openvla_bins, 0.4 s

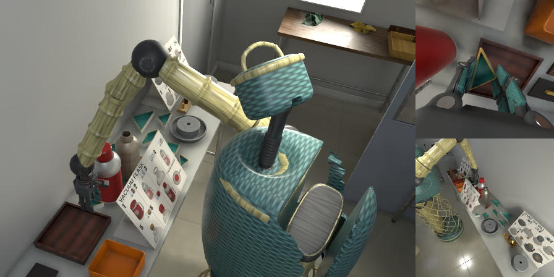R -474 259 1471, -9 72 69, -30 64 -71, 42. Base. Camera 1388, 9 -72 -69

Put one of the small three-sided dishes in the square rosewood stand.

124 162 155 129 128 132 78 128 128 128
